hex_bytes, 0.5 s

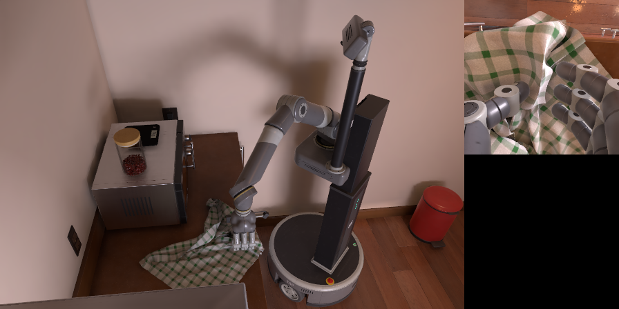R 27 1195 890, 0 100 -1, 9 -1 -100, 29, tips 0 -27 176, 30 25 178, 0 25 178, -30 25 178. Camera 2166, -1 64 77, 100 1 0

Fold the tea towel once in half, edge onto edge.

80780C8A980E7FE800CDB800800800800800800800800800800800800
